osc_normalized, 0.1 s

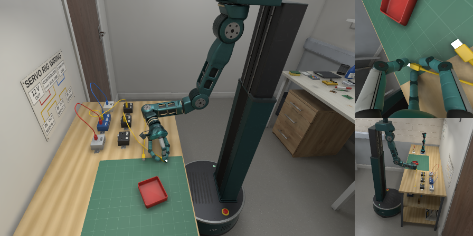R 336 218 22, -25 59 -76, 30 -70 -64, 27, tips 0 -22 152, 19 11 153, -19 11 153. Base. Camera 324 857 701, -6 -82 -57, -100 3 6

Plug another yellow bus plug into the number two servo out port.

[0.000, 0.000, 0.000, 0.000, 0.000, 0.000, 0.64, 0.000, 0.000, 0.000, 0.000, 0.000, 0.000, 0.000, 0.000, 0.000, 0.000, 0.000, 0.000]
